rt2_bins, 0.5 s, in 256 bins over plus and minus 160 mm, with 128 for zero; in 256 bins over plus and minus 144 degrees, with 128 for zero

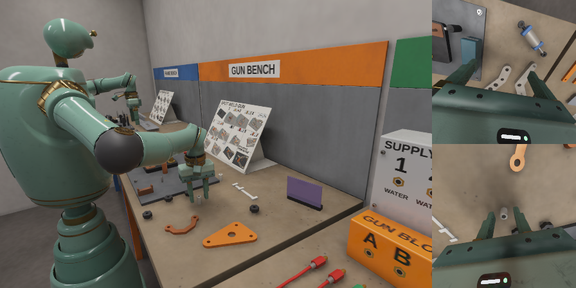R 386 -362 878, 0 0 -100, -99 12 0, 40. L 324 298 1044, 0 0 -100, 0 100 0, 110. Base. Camera 117 -1027 1287, 44 85 -30, 88 -48 -6

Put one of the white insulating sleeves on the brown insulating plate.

0 128 128 123 128 128 128 163 128 128 128 128 128 128 0 128 128 128
